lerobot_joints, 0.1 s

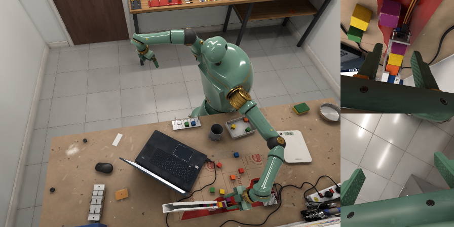R joints 169 -23 146 88 -11 114 87, 506 -266 1023, -28 0 -96, -41 91 12, 110. L joints 142 101 -117 70 135 -80 -29, 477 683 828, 59 -18 -79, 29 96 0, 46. Torso joints 138. Base. Camera 839 718 2036, -23 -47 -85, -90 44 0
{"right_j1.pos": 169.2, "right_j2.pos": -23.4, "right_j3.pos": 145.6, "right_j4.pos": 87.5, "right_j5.pos": -10.8, "right_j6.pos": 114.2, "right_j7.pos": 87.0, "right_grip.pos": 100, "left_j1.pos": 141.5, "left_j2.pos": 100.9, "left_j3.pos": -116.7, "left_j4.pos": 70.1, "left_j5.pos": 134.7, "left_j6.pos": -79.5, "left_j7.pos": -29.3, "left_grip.pos": 42, "t1.pos": 137.8, "forward.pos": 0.0, "left.pos": 0.0, "turn_left.pos": 0.0}

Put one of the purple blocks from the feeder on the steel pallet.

{"right_j1.pos": 169.2, "right_j2.pos": -23.4, "right_j3.pos": 145.6, "right_j4.pos": 87.5, "right_j5.pos": -10.8, "right_j6.pos": 114.2, "right_j7.pos": 87.0, "right_grip.pos": 100, "left_j1.pos": 141.4, "left_j2.pos": 100.9, "left_j3.pos": -116.8, "left_j4.pos": 70.4, "left_j5.pos": 134.4, "left_j6.pos": -79.1, "left_j7.pos": -29.3, "left_grip.pos": 42, "t1.pos": 137.8, "forward.pos": -0.1, "left.pos": 0.0, "turn_left.pos": 0.0}
